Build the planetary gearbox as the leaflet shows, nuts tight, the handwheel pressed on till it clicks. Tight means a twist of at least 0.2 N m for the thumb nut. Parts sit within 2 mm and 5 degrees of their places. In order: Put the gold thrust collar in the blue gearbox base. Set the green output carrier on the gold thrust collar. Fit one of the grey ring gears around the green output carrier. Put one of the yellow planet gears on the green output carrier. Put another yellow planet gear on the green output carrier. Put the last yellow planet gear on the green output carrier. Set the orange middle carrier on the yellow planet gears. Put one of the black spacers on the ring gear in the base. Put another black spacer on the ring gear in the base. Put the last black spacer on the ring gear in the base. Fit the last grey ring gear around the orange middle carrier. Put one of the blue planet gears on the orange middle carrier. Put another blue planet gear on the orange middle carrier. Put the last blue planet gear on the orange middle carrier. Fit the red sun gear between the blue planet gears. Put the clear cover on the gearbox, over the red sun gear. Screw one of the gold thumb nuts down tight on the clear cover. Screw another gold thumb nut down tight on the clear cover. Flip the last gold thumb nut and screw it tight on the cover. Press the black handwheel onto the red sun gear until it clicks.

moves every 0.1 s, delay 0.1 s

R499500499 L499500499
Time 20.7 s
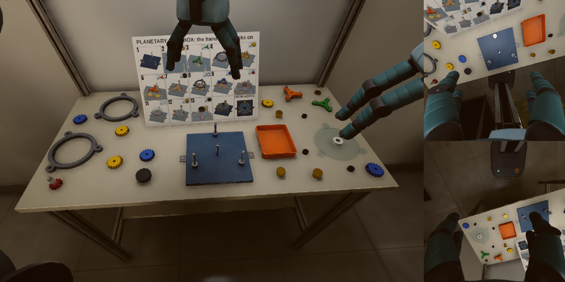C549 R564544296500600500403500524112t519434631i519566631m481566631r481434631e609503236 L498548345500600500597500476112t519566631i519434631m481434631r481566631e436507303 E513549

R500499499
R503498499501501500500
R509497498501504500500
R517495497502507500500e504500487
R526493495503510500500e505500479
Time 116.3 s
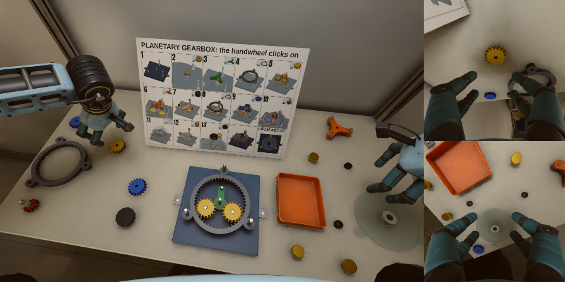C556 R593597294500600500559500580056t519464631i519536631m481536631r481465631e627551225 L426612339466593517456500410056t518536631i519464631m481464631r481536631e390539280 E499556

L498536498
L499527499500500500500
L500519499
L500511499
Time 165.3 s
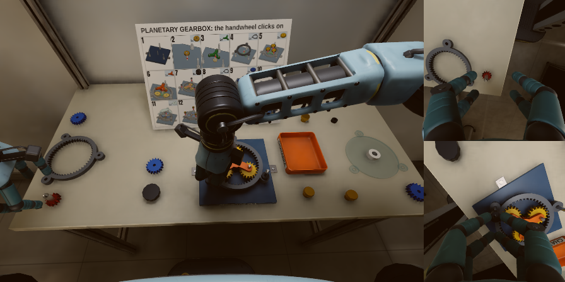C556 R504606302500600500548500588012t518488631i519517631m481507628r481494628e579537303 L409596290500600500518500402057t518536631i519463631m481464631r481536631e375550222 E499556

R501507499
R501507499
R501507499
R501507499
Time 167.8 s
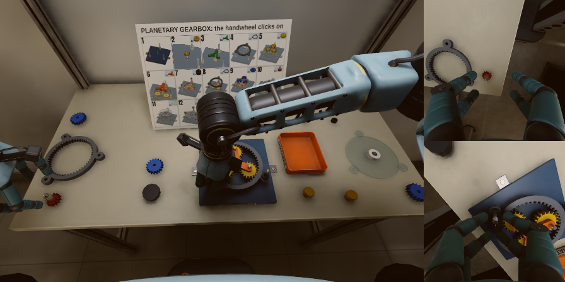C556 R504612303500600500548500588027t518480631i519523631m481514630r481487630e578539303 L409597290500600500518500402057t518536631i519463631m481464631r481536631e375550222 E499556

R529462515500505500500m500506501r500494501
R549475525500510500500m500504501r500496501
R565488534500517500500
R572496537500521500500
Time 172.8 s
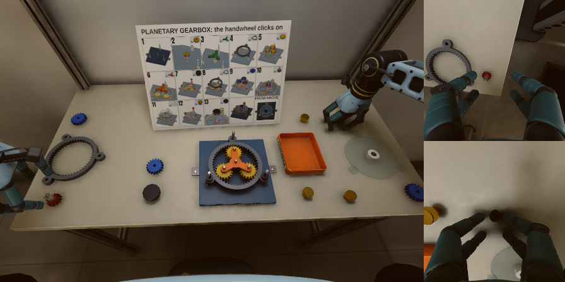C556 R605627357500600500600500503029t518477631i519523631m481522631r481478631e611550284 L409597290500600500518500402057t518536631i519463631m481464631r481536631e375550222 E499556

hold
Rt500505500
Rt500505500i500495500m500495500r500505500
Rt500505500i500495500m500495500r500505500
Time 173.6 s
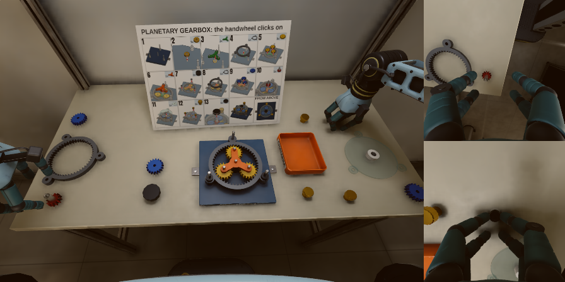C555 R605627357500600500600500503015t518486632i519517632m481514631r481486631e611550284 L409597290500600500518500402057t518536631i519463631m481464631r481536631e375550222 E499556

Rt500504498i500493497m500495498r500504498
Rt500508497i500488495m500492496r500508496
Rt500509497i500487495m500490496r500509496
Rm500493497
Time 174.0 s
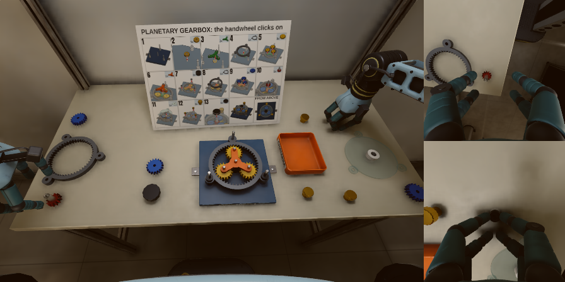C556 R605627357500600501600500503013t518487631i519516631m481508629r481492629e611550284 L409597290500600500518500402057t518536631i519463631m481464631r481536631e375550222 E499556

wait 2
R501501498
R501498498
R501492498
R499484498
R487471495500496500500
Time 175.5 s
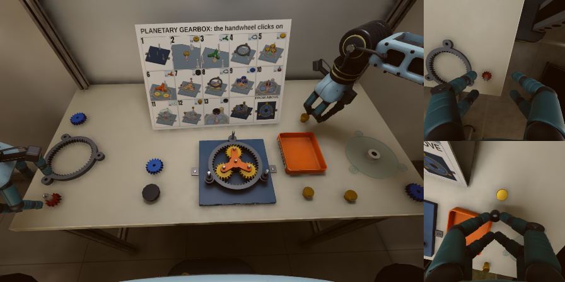C556 R576607349501600501592499540013t518487631i519516631m481506628r481493628e612541282 L409596290500600500518500402057t518536631i519463631m481464631r481536631e375550222 E499556

R426486478499470501500
R425487478500470501500
R425489478500471500500
R426492478499471500500
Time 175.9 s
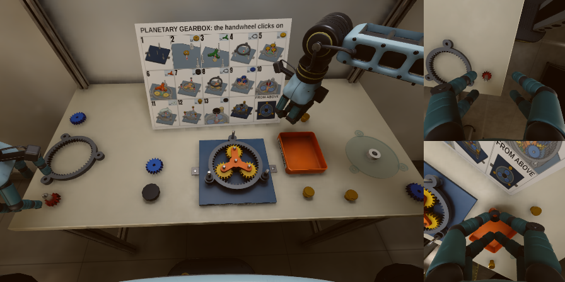C556 R552602343500600501574499567013t518487631i519516631m481506628r481493628e606538288 L409596290500600500518500402057t518536631i519463631m481464631r481536631e375550222 E499556

R429494479499473500500
R437499481499481501500e462495522
R449503484500489501500e468498517
R468508489
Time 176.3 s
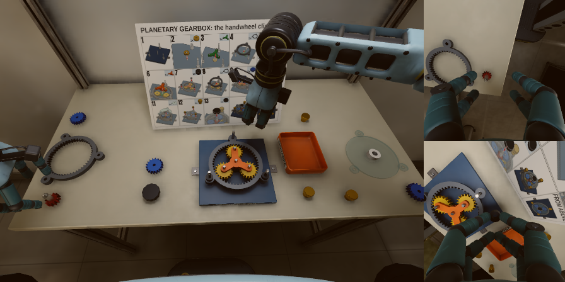C556 R529600337501600500551499586013t518487631i519516631m481506628r481493628e594537297 L409596290500600500518500402057t518536631i519463631m481464631r481536631e375550222 E499556

R484511494
R495510498
R500507499
hold
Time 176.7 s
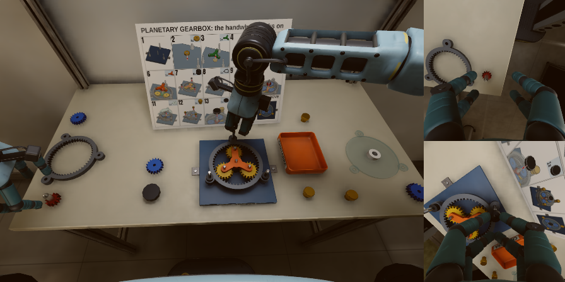C556 R521603334501600500547500588013t518487631i519516631m481506628r481493628e588537300 L409596290500600500518500402057t518536631i519463631m481464631r481536631e375550222 E499556

hold
hold
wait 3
R502499499
hold
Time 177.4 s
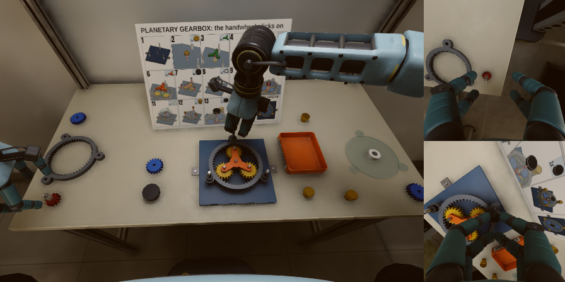C556 R521604334500600500547500588013t518487631i519516631m481506628r481493628e588538300 L409596290500600500518500402057t518536631i519463631m481464631r481536631e375550222 E499556

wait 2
R501500499
R502501499500500501500
R502503498
R502505498
R502506499
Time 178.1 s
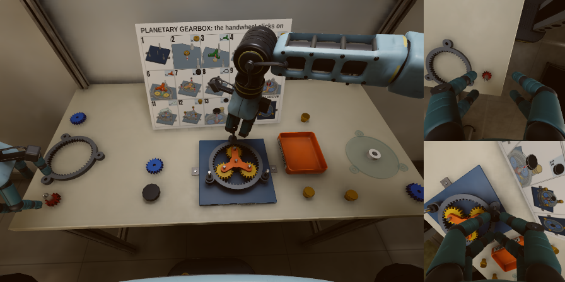C556 R521604334500600500547500588013t518487631i519516631m481506628r481493628e589538299 L409596290500600500518500402057t518536631i519463631m481464631r481536631e375550222 E499556

R502507499
R501507499
R501508499
R501508499
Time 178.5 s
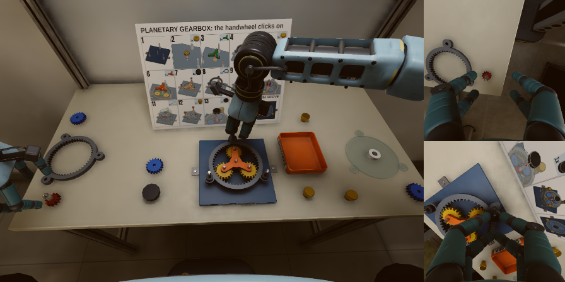C556 R521607334500600500547500588013t518487631i519516631m481506628r481493628e589539299 L409596290500600500518500402057t518536631i519463631m481464631r481536631e375550222 E499556

R501508499
R501507499
R501507499
R501507499
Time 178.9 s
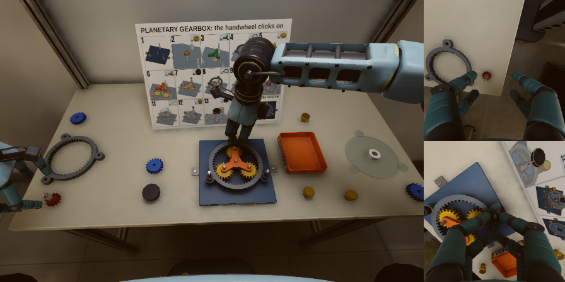C556 R521609334500600500547500588013t518487631i519516631m481506628r481493628e589540300 L409596290500600500518500402057t518536631i519463631m481464631r481536631e375550222 E499556

R501507499i501488496
R501507499
R501507499
R501507499
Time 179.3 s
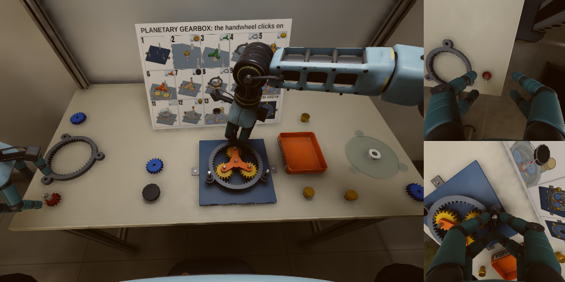C556 R521612334500600500547500588013t518487631i519516631m481506628r481493628e588541300 L409596290500600500518500402057t518536631i519463631m481464631r481536631e375550222 E499556

R501507499t500508497i501488496
R501507499i501488496
R501507499i501488496
R501506499i501488496
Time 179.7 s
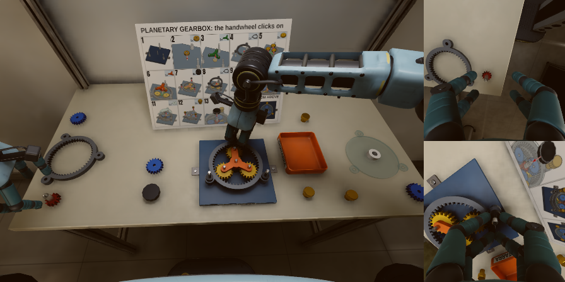C556 R521614334500600500547500588013t518487631i519516631m481506628r481493628e588542300 L409596290500600500518500402057t518536631i519463631m481464631r481536631e375550222 E499556

Ri501488496
Ri501488496
Ri501488496
Ri501488496
Ri502488496
R501499499t500505498i501492497m500498499r500502499 L500500501500499500500t500506500i500494500m500494500r500506500
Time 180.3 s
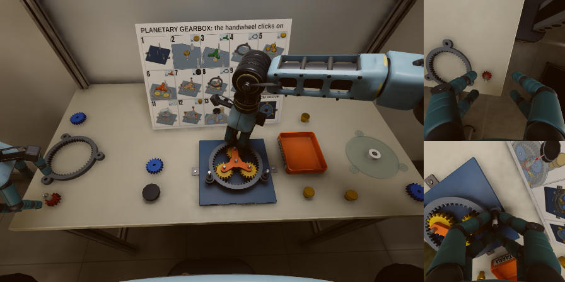C556 R521616334500600500547500588013t518487631i519516631m481506628r481493628e588543300 L409596290500600500518500402057t518536631i519463631m481464631r481536631e375550222 E499556

Rt500501500i500499500m500499500r500501500 L499500507500498500500
R501498499t500498500i500502500m500502500r500498500 L496502516500495500500
Rt500496500i500504500m500504500r500496500 L492504530500491500500
R501495499t500492500i500508500m500510501r500490501 L487507543500487500500
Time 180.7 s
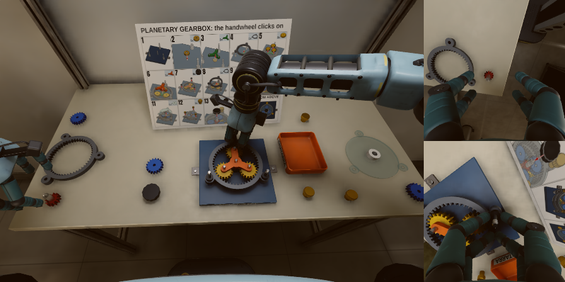C556 R521615334500600500547500588016t518486631i519518632m481508629r481492629e588543300 L408597293500600499522499402067t518542631i519458631m481459631r481541631e375550224 E499556

R501489499t500492500m500512502r500488502 L484509554501483500500
R506481496i500503500m500511502r500489502 L483511560501482501500
R517471489 L482513561501481501500
R532465480m500505501r500495501 L484515557501483501500
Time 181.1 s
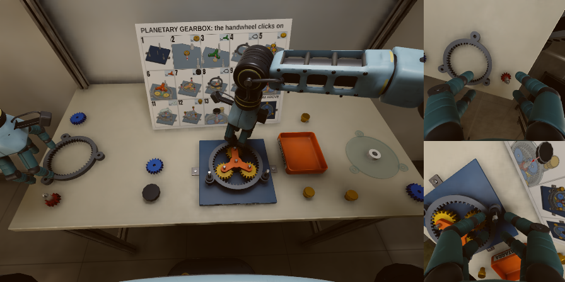C556 R522612333500600500547500588030t518478631i519524632m481519630r481481630e589542300 L403600310501600498539498408068t518542631i519458631m481458631r481542631e374546237 E499556

R547465470 L487517547502486501500
R557469464e552487461 L491518534502491501500
R563474460e556491451 L495517519
R565479458 L497514508
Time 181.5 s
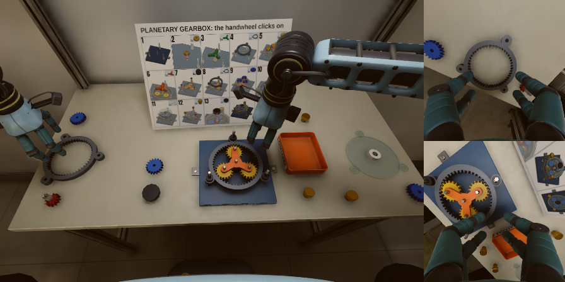C556 R536601325499600501547500588030t518477631i519523632m481522631r481478631e602537291 L398606325501600498552498414068t518542631i519458631m481458631r481542631e376544251 E499556

R566483457 L499508502
R566486457
R566488457
R566490457
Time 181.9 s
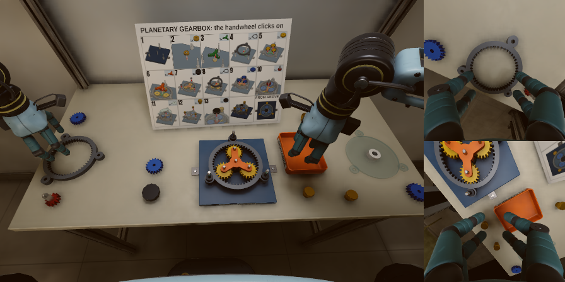C556 R557595312499600501547500588030t518477631i519523632m481522631r481478631e620538271 L398609326500600499552499415068t518542631i519458631m481458631r481542631e376545254 E499556

R566492458
R562496460
R554501465
R542506472
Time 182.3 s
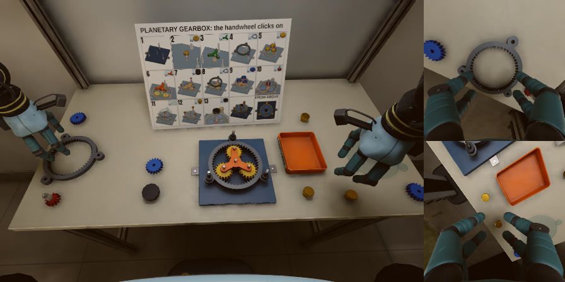C556 R577593299498600501547500588030t518477631i519523632m481522631r481478631e628545244 L397609327500600500552500415068t518542631i519458631m481458631r481542631e376545254 E499556

R526510482
R512511491
R504508497
hold
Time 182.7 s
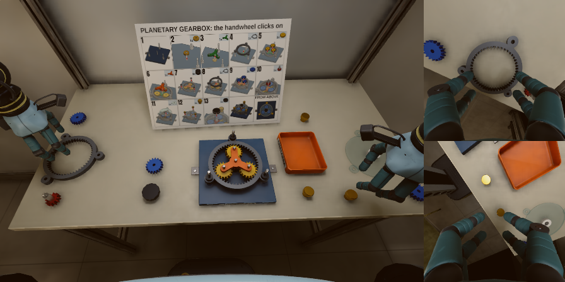C556 R585596293499600500547501588030t518477631i519523632m481522631r481478631e628549230 L397609327500600500552500415068t518542631i519458631m481458631r481542631e376545254 E499556

R501501499
hold
hold
hold
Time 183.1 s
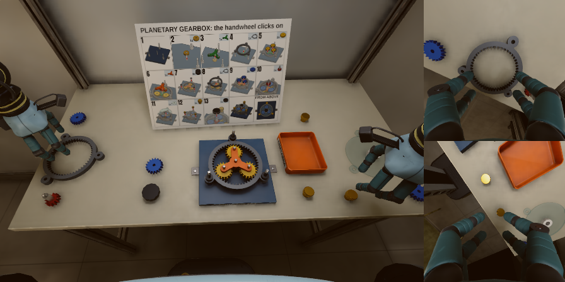C556 R586596293499600500547501588030t518477631i519523632m481522631r481478631e628549230 L398609327500600500552500415068t518542631i519458631m481458631r481542631e376545254 E499556

R500500499
hold
R499500499
R499500499
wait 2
L500505499
L500512499
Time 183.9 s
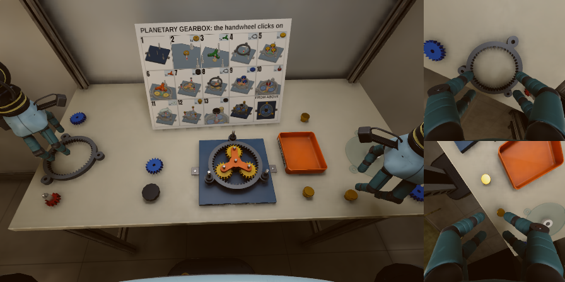C556 R585597293499600500547501588030t518477631i519523632m481522631r481478631e628549230 L398609327500600500552500415068t518542631i519458631m481458631r481542631e376545254 E499556

L500524499
L499533499501499500500
L499537498e501504506
Re500503501 L500534498e502502506
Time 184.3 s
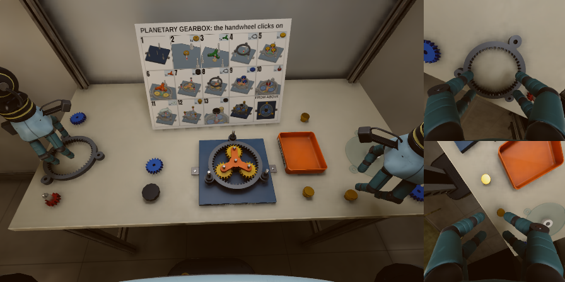C556 R585597293499600500547501588030t518477631i519523632m481522631r481478631e628549230 L397615327500600500553500415068t518542631i519458631m481458631r481542631e376546255 E499556

R500500499 L500526499
L500518499
L500510499
L500505499
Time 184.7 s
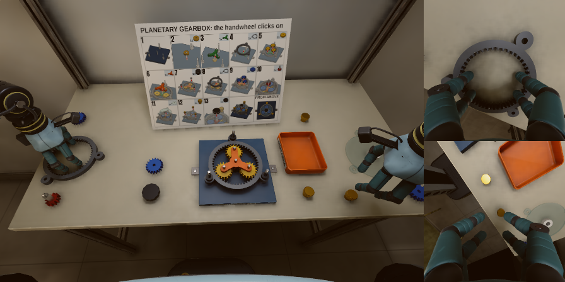C556 R585597293499600500547501588030t518477631i519523632m481522631r481478631e628550230 L397625327500600500553500415068t518542631i519458631m481458631r481542631e377546257 E499556

L500502499
hold
hold
Lt500507500i500491500m500490500r500510500
Lt500512500i500489500m500489500r500513500
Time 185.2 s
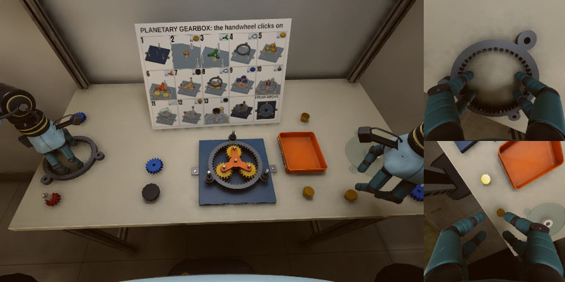C556 R585597293499600500547501588030t518477631i519523632m481522631r481478631e628550230 L397626327500600500553500415070t518543631i519457631m481457631r481543631e377547257 E499556

Lt500516499r500516498
Lt500510499i500489499m500490499r500517496
Lt500510498i500484497m500486498r500518496
Lt500508497i500482496m500482496r500518495
hold
Lt500507496i500482496m500482496
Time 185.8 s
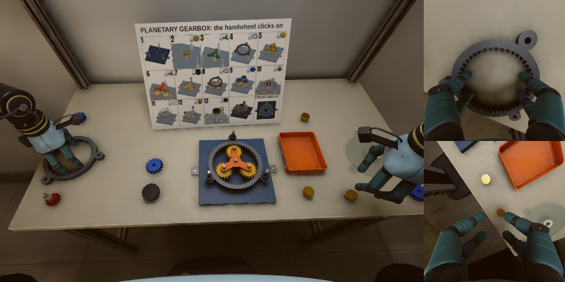C556 R585597293499600500547501588030t518477631i519523632m481522631r481478631e628550230 L397626327500600501553501415077t518548631i519455632m481455632r481548631e377547257 E499556

Lt500508497i500482496m500482496
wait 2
L500492499
L503484499
L517472498500501500500
L534465496500503500500
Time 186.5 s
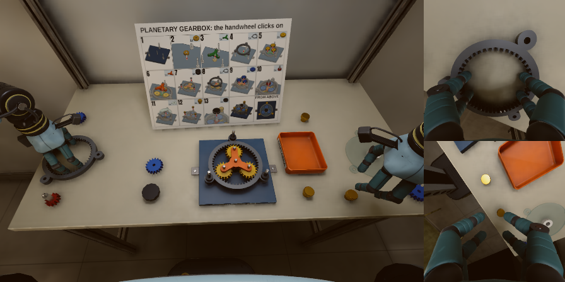C556 R585596293499600500547501588030t518477631i519523632m481522631r481478631e628550230 L398624327500600500553500415077t518548630i519454632m481454632r481547631e377546256 E499556

L553463494500506500500
L567467493500509500500
L575472493499511500500
L579477492499511500500
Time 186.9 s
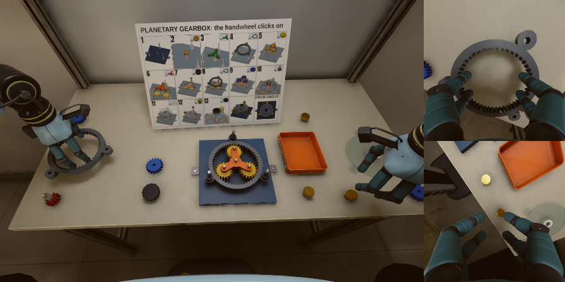C556 R585596293499600500547501588030t518477631i519523632m481522631r481478631e628550230 L411614326500600501549501413077t518548630i519454632m481454632r481547631e377544258 E499556

L581480492499511499500e520490541
L581482491500512499500e525489544
L582484491500512499500e532487548
L582486491500512499500e536488548
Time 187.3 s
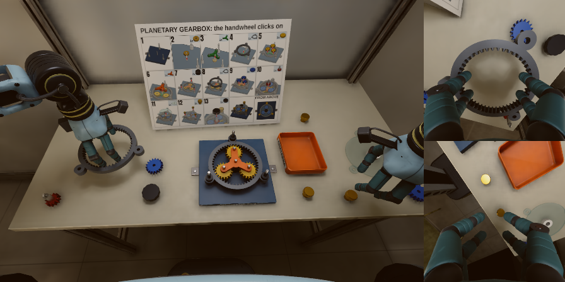C556 R585597293499600500547501588030t518477631i519523632m481522631r481478631e628550230 L436608323499600500537500407077t518548630i519454632m481454632r481547631e383542270 E499556

L582487491500512499500e542489548
L582488491500512499500e550491548
L582489491500512499500e554492545
L583490491500512499500e560495542
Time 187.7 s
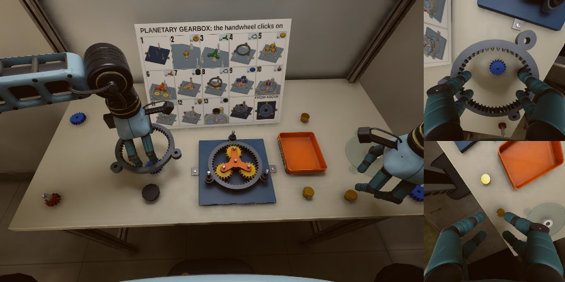C556 R585597293499600500547501588030t518477631i519523632m481522631r481478631e628550230 L462603321499600500525500403077t518548630i519454632m481454632r481547631e395538285 E499556

L583492491500511499500e567496538
L583493490500511499500e570497532
L581494490500511499500e570498525
L578496490500510499500e572501519
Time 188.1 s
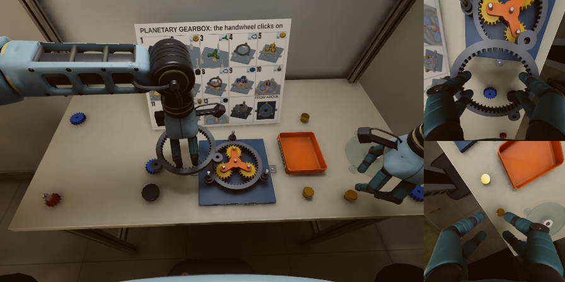C556 R585597293499600500547501588030t518477631i519523632m481522631r481478631e628550230 L489601318499600500512500401077t518548630i519454632m481454632r481547631e416536298 E499556

L569500491e563502512
L558503493
L538507495
L520510497501501498500
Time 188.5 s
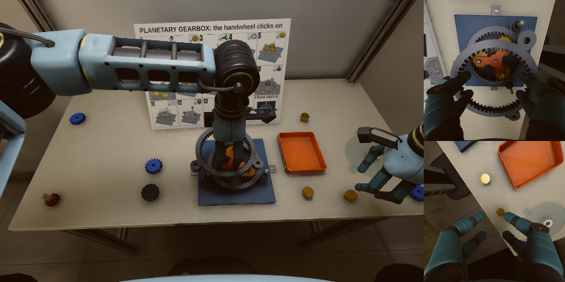C556 R585597293499600500547501588030t518477631i519523632m481522631r481478631e628550230 L512601316499600499504500400077t518548630i519454632m481454632r481547631e437536303 E499556

L506510498
hold
L499503499
hold
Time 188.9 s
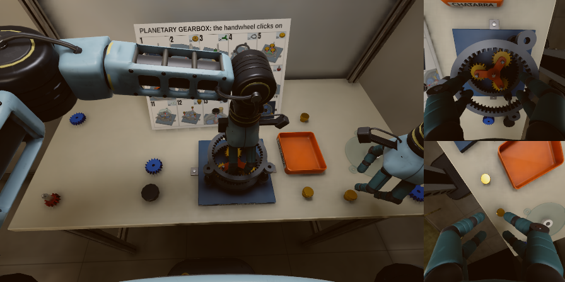C556 R585597293499600500547501588030t518477631i519523632m481522631r481478631e628550230 L517604315500600500503500400077t518548630i519454632m481454632r481547631e442538303 E499556

hold
hold
hold
hold
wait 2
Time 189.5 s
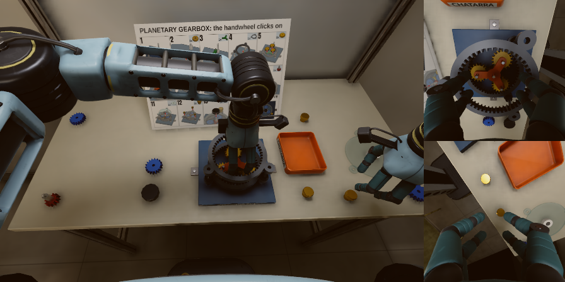C556 R585597293499600500547501588030t518477631i519523632m481522631r481478631e628550230 L517604315500600500503500400077t518548630i519454632m481454632r481547631e442539304 E499556

L498499498
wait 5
L498498500
L498500501
L498502501
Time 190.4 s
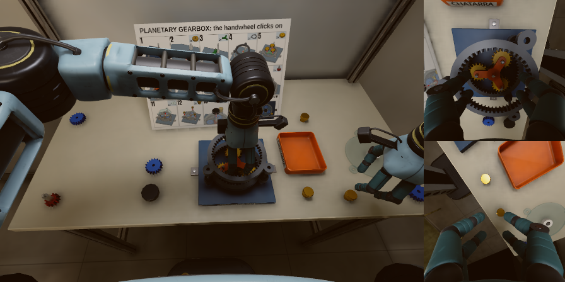C556 R585597293499600500547501588030t518477631i519523632m481522631r481478631e628550230 L516604315500600500503500400077t518548630i519454632m481454632r481547631e441538304 E499556

L498505500
L499506499
L499506499
L499506499
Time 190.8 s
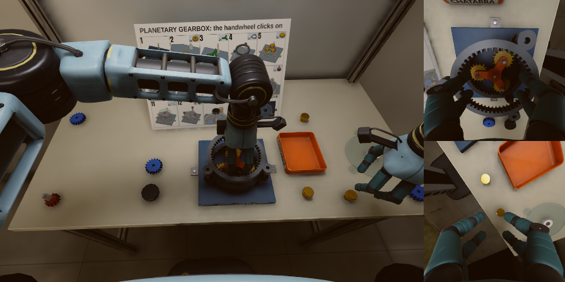C556 R585597293499600500547501588030t518477631i519523632m481522631r481478631e628550230 L516606316500600500503500400077t518548630i519454632m481454632r481547631e441539304 E499556

L499506499
L498508499
L498507499
L498507498
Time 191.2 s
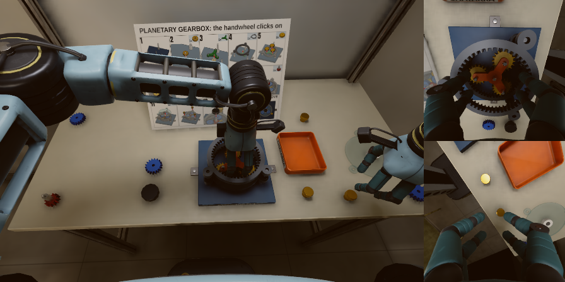C556 R585597293499600500547501588030t518477631i519523632m481522631r481478631e628550230 L516609316500600500503500400078t518547630i519454632m481454632r481547631e441540304 E499556

L498507498
L498508499
L499499499
hold
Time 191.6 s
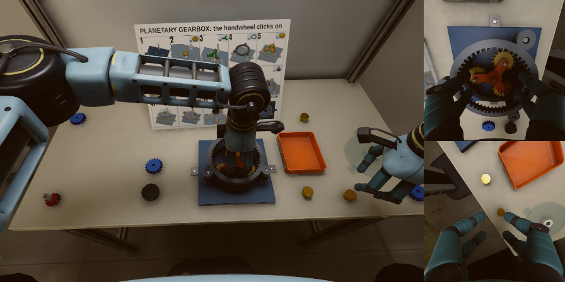C555 R585597293499600500547500588030t518477631i519523632m481522631r481478631e628550230 L516609316500600500503500400078t518547629i519453632m481453631r481547631e441541304 E499556

hold
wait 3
L498499499
L498499499501499499500
hold
